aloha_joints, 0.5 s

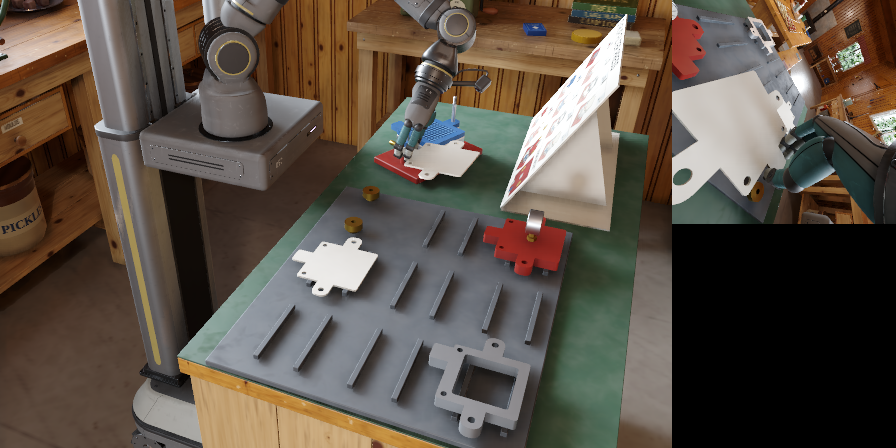R joints -39 34 -44 97 -13 73 95, 442 -61 126, -24 3 -97, -10 -100 -1, 23, tips 14 20 104, 18 55 106, 4 56 105. Torso joints 579. Base. Camera 721 -1070 657, -32 77 -55, 93 38 -1
[-0.686, 0.602, -0.761, 1.686, -0.231, 1.271, 1.653, 0.28, 0.014, 0.020, 0.104, 0.018, 0.055, 0.106, 0.004, 0.056, 0.105, 0.579, 0.000, 0.000, 0.000]

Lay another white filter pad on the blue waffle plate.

[-0.851, 0.494, -0.764, 1.780, -0.206, 1.401, 1.844, 0.10, 0.015, 0.032, 0.101, 0.017, 0.047, 0.103, 0.004, 0.053, 0.104, 0.579, 0.000, 0.000, 0.000]
